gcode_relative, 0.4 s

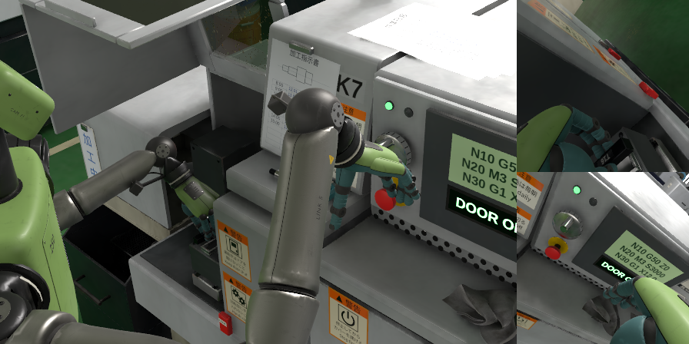R 580 -116 1274, 0 0 -100, 92 40 0, 96, tips 15 -12 123, 21 106 124, 4 106 125, -13 107 122, -28 104 102. L 385 468 839, 17 11 -98, -53 85 0, 10, tips 16 -34 124, 24 -60 125, 7 -60 125, -10 -43 56, -22 -42 51. Camera 278 -991 1934, 14 83 -54, 98 -20 -6

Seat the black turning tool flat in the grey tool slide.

T2 G91 G1 X2.4 Y0.7 Z-5.5 A0.0 B0.0 C0.0 S0.0
